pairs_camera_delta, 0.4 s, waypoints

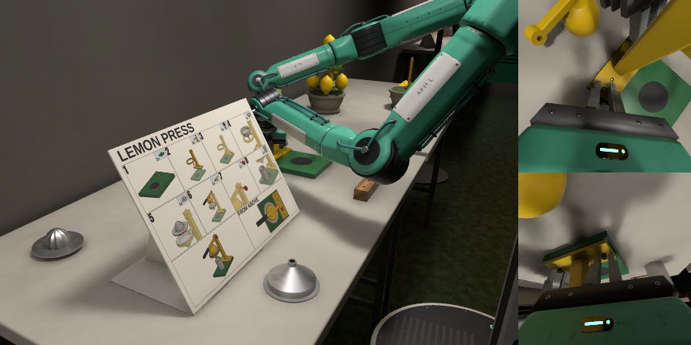R 73 -94 1413, 36 93 0, 70 -27 66, 14. L 19 -56 1325, -1 59 80, 100 0 1, 16. Base. Camera 500, 0 -92 -39

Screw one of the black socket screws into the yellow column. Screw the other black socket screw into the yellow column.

R: position x=+2 y=+1 z=+1 rotation rx=+0.2 ry=+41.2 rz=+17.1 grip=-14 | L: position x=+0 y=-2 z=+0 rotation rx=-0.1 ry=+38.6 rz=+15.7 grip=-16 | base forward=+0 left=+0 turn_left=+0.0
